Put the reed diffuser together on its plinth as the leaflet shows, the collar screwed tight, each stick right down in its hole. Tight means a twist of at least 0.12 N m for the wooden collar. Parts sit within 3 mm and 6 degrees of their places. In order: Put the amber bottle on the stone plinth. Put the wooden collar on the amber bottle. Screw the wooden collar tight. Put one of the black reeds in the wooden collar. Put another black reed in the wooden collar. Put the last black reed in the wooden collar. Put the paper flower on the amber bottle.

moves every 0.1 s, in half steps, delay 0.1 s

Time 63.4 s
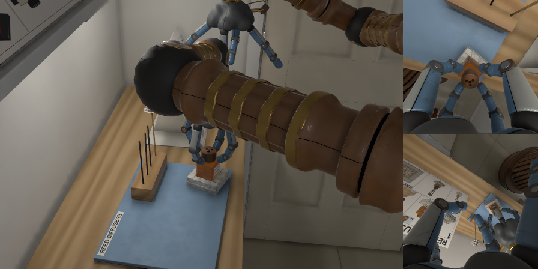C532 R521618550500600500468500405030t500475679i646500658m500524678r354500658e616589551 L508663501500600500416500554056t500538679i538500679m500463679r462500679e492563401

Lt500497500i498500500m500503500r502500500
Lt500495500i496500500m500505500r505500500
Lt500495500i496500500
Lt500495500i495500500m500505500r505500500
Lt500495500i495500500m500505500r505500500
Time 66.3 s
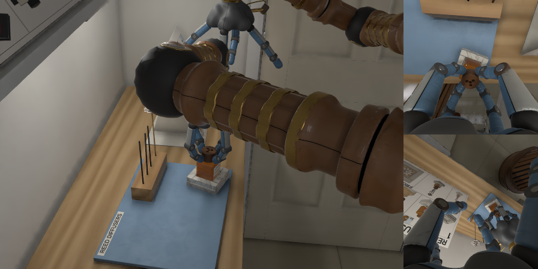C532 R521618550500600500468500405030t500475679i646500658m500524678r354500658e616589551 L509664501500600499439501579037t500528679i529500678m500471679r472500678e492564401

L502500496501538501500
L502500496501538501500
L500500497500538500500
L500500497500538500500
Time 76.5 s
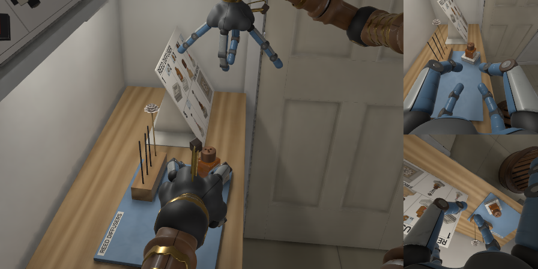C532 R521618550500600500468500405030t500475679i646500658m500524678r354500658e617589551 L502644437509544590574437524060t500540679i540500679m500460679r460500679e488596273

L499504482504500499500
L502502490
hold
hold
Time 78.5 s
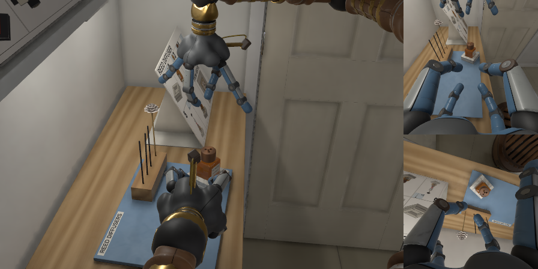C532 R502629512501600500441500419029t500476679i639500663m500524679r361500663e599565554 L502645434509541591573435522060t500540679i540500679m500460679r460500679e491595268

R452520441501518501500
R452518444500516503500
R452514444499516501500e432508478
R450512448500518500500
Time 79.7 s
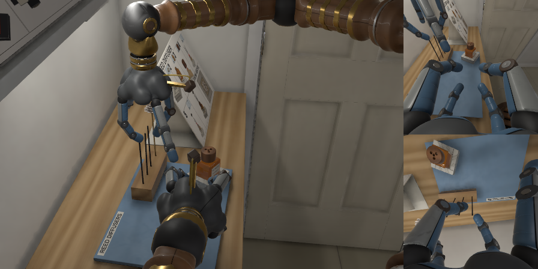C532 R469639483501600500413501450026t500478679i640500663m500523679r360500663e558572538 L502645434509541591573435522060t500540679i540500679m500460679r460500679e491595268

R481516491500514503500
R490516495501512501500
R497516500500510500500
R500514503499508501500
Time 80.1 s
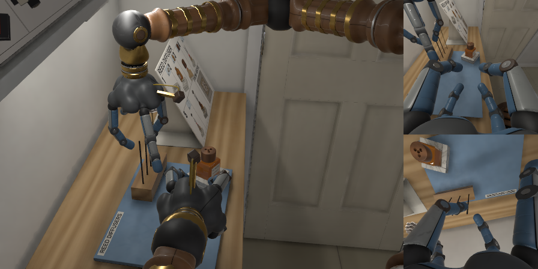C532 R465643481501600500409501459026t500478679i640500663m500523679r360500663e554574535 L502645434509541591573435522060t500540679i540500679m500460679r460500679e491595268

R503510503500506503500
R504506502501504501500
R504504502500504500500
R503502500
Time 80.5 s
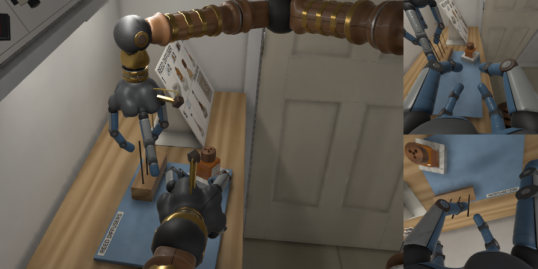C532 R465645482500600500407500463026t500478679i640500663m500523679r360500663e555576535 L502645434509541591573435522060t500540679i540500679m500460679r460500679e491595268

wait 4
R503498500
hold
hold
R503500500
hold
Rt500502500m500498500
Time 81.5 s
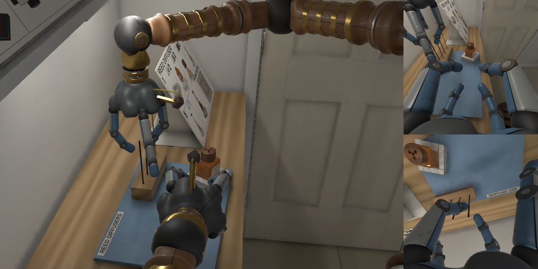C532 R465646482500600500407500464026t500478679i640500663m500523679r360500663e555576535 L502645434509541591573435522060t500540679i540500679m500460679r460500679e491595268

R501502501t500504498i505500495m500494497r495500495
R501508504t500502500i506500495m500498500r494500495
R500514506t500503499m500495498
R500516506t500508496i501500499m500489494r499500499
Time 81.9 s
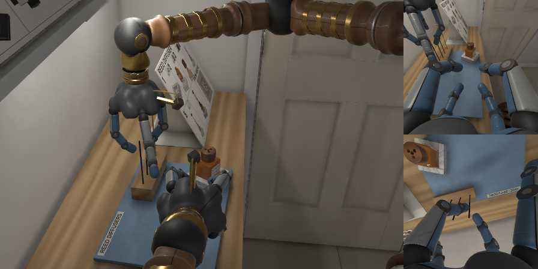C532 R465647483500600500407500464019t500481678i641500662m500519678r359500662e555577535 L502645434509541591573435522060t500540679i540500679m500460679r460500679e491595268

R501516504t500501500i503500497m500499500r497500497
R501516504t500504498i499500500m500494497r501500500
R503512503t500497503i503500497m500506504r497500497
R503506500t500501499i501500499m500498499r499500499
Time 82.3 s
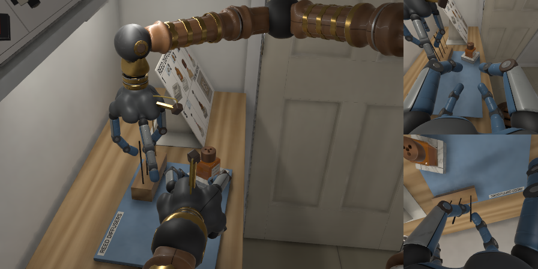C532 R464651484500600500407500464010t500485677i644500659m500514676r356500659e556579535 L502645434509541591573435522060t500540679i540500679m500460679r460500679e491595268

Rt500510494i496500504m500486492r504500504
Rt500500501i501500500m500501500r499500500
Rt500504498i497500503m500494497r503500503
Rt500510494i495500504m500487492r505500504
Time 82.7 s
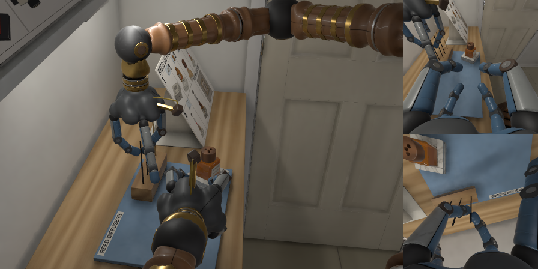C532 R464652484500600500407500464001t500488675i644500660m500509673r356500660e556580535 L502645434509541591573435522060t500540679i540500679m500460679r460500679e491595268

Ri491500507r509500507
Rt500505497i491500507m500492495r509500507
Rt500501500m500498500
Rt500488506i493500505m500513507r507500505
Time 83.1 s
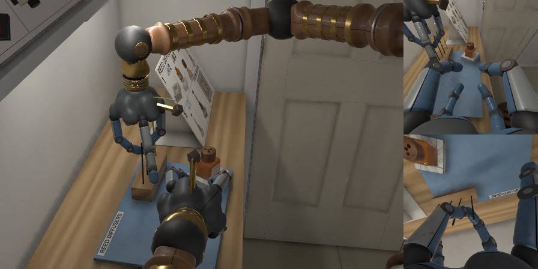C532 R464652484500600500407500464000t500492673i635500667m500504671r365500667e556579535 L502645434509541591573435522060t500540679i540500679m500460679r460500679e491595268

Rt500457514i488500507m500537515r512500507
Rt500425511i482500509m500583513r518500509
Rt500420499i487500506m500584503r513500506
Rt500447493i488500504m500559495r512500504
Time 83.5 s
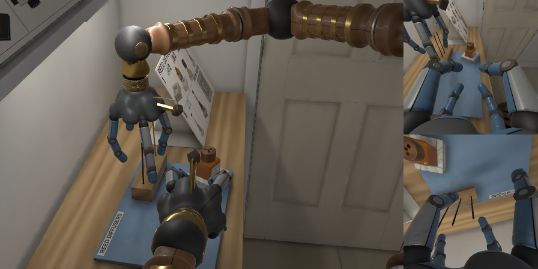C532 R464652484500600500407500464111t500431688i619500676m500561688r381500676e556580535 L502645434509541591573435522060t500540679i540500679m500460679r460500679e491595268

Rt500474493m500531492
Rt500490496m500516494
Rm500509497
Rt500497499
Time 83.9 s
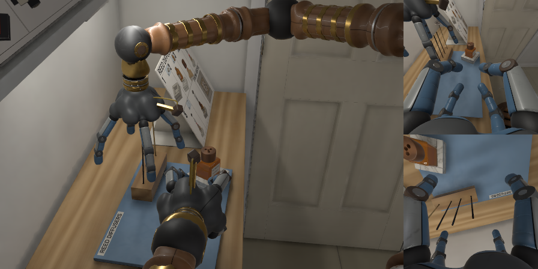C532 R464652484500600500407500464196t500392679i610500679m500607680r390500679e556580535 L502645434509541591573435522060t500540679i540500679m500460679r460500679e491595268

Rt500499500
Rt500506500i497500500m500497500r503500500
R503498500500498500500t500512500i491500500m500491500r509500500
R503498500500496500500t500512500i488500500m500489500r512500500
R503496500500494500500t500509500i489500500m500489500r511500500e492492497
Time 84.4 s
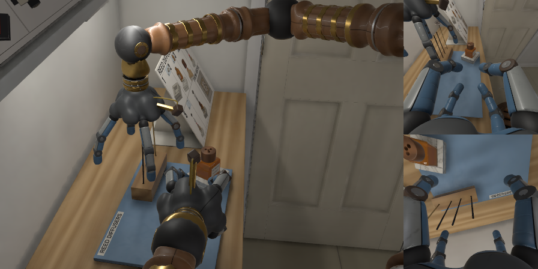C532 R464652484500600500407500463189t500397679i605500679m500605679r395500679e556579535 L502645434509541591573435522060t500540679i540500679m500460679r460500679e491595268

R503494497500492500500t500506500i489500500m500489500r511500500
R503492497500492500500t500504500i489500500m500489500r511500500
R503492500500490500500t500504500i489500500m500489500r511500500
R503492500500488500500t500506500i489500500m500489500r511500500
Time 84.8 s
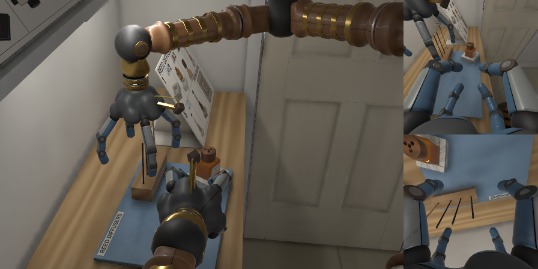C532 R465651484500600500409500458164t500407679i590500679m500590679r410500679e556578535 L502645434509541591573435522060t500540679i540500679m500460679r460500679e491595268

R503492497500488500500t500508500i489500500m500489500r511500500
R503492497500490500500t500508500i488500500m500489500r511500500
R503492497501490501500t500509500i488500500m500489500r512500500
R503492497500488500500t500509500i488500500m500489500r512500500
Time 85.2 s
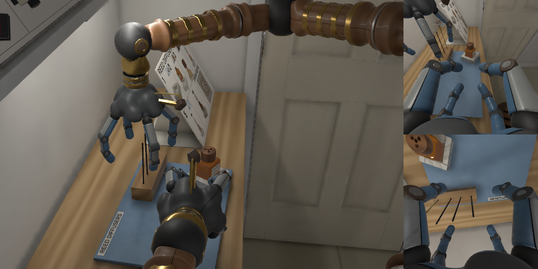C532 R465650484500600500413500451141t500416679i576500679m500577679r424500679e555577535 L502645434509541591573435522060t500540679i540500679m500460679r460500679e491595268

R503494497500488500500t500509500i488500500m500488500r512500500
R501494499500490500500t500509500i488500500m500488500r512500500
R504494499500492500500t500510500i488500500m500488500r512500500
R504494499500494500500t500512500i488500500m500488500r512500500
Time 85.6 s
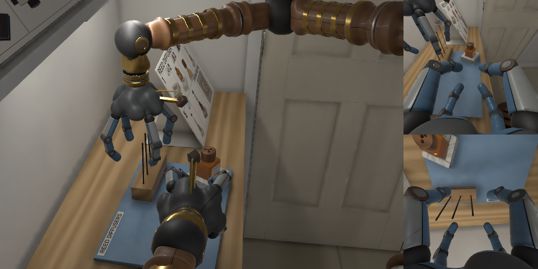C532 R465648483500600500418500443115t500428679i561500679m500562679r438500679e555576535 L502645434509541591573435522060t500540679i540500679m500460679r460500679e491595268

Rt500512500i487500500m500487500r513500500
R501496499t500512500i487500500m500487500r513500500
Rt500513500i487500500m500487500r513500500
Rt500513500i487500500m500487500r513500500
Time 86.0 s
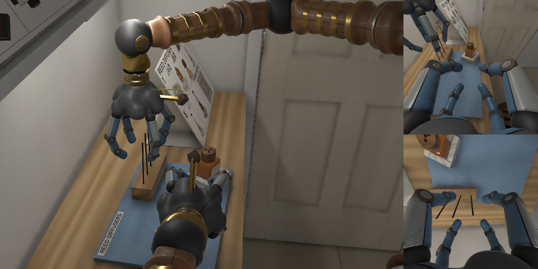C532 R465648483500600500419500441085t500443679i546500679m500547679r454500679e555576536 L502645434509541591573435522060t500540679i540500679m500460679r460500679e491595268

Rt500513500i487500500m500487500r513500500
Rt500513499i487500499m500486499r513500499
Rt500513499i493500499m500493499r507500499
Rt500512500i495500500m500494500r505500500
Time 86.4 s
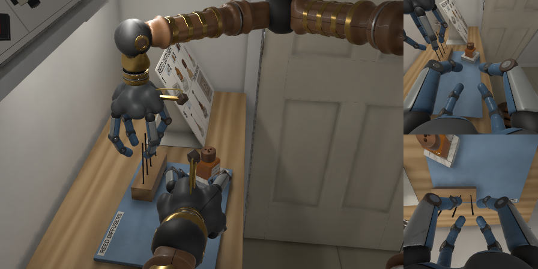C532 R465648483500600500419500441052t500460679i530500679m500531679r469500679e555576536 L502645434509541591573435522060t500540679i540500679m500460679r460500679e491595268

Rt500500499i498500499m500497499r502500499
Rt500501499i494500498m500493498r506500498
Rt500504500i499500500m500499500r501500500
Rt500503501i501500501
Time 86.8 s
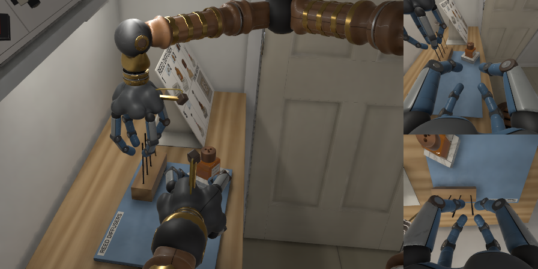C532 R465648483500600500419500441038t500468678i525500678m500525678r475500678e555576536 L502645434509541591573435522060t500540679i540500679m500460679r460500679e491595268

Rt500503501
Rt500501499i498500499m500499499r502500499
R506498497t500502500i501500500m500501500r499500500
R509498495t500502499i497500499m500497499r503500499
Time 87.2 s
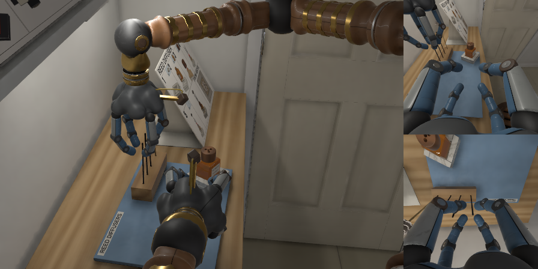C532 R465648483500600500419500441033t500472679i525500679m500525679r475500679e555576536 L502645434509541591573435522060t500540679i540500679m500460679r460500679e491595268

Rt500503500i496500499m500496499r504500499
R503500497t500503501i496500501m500496501r504500501
Rt500503501i497500501m500497501
Rt500504500i497500501m500497501r503500501
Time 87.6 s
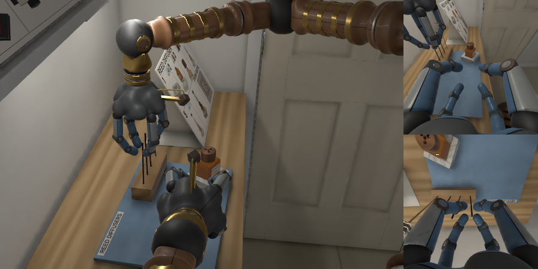C532 R466648483500600500419500441027t500475679i522500678m500521678r479500678e556576536 L502645434509541591573435522060t500540679i540500679m500460679r460500679e491595268

Rt500506500i495500500m500495500r505500500
Rt500505500i495500500m500495500r506500500
Rt500505500i494500500m500494500r506500500
Rt500505500i494500500m500494500r506500500
